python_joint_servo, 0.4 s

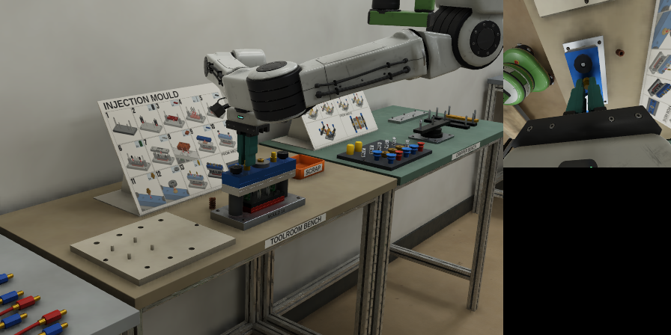R joints -43 75 90 96 -75 -91 55, 795 -63 148, 0 0 -100, 95 -30 0, 10. Torso joints 528. Base. Camera 229 1244 570, 37 -88 -30, -92 -40 2
arm.servo_j([-0.749, 1.308, 1.570, 1.672, -1.309, -1.593, 0.960])
arm.gripper.move(0.010)
torso.move(0.528)
base.move(0.000, 0.000, 0.000)

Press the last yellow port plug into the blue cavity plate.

arm.servo_j([-0.750, 1.287, 1.588, 1.661, -1.286, -1.576, 0.970])
arm.gripper.move(0.000)
torso.move(0.527)
